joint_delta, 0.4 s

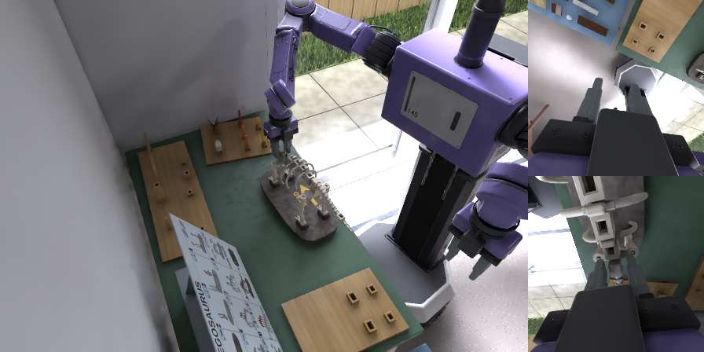R joints 130 71 41 123 -59 -89 -9, 414 -300 949, -1 0 -100, 99 -14 -1, 32. L joints 147 61 49 104 -24 -118 75, 459 319 1151, 0 0 -100, 0 -100 0, 40. Torso joints 772. Base. Camera 967 418 1822, -38 -56 -74, -80 59 -4

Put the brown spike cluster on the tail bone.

R522503503502525476506510 B500500500
